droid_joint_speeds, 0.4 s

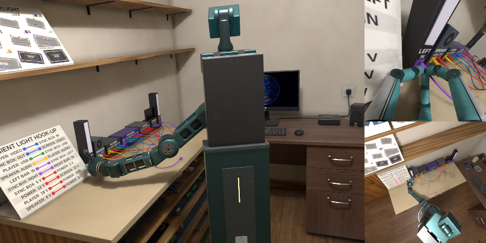R joints -92 45 33 83 32 22, 250 659 876, 92 34 -18, 33 -94 -7, 4, tips 0 -12 152, 9 5 148, -8 4 148. Torso joints 575. Base. Camera -1206 154 1426, 97 3 -25, 1 -100 -9

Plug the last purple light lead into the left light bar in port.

[-0.02, -0.10, 0.21, 0.17, 0.01, -0.19, 0.99, 0.000, 0.000, -0.003, 0.000, 0.000, 0.000, 0.000, 0.000, 0.000, 0.000, 0.000, 0.000, 0.000]
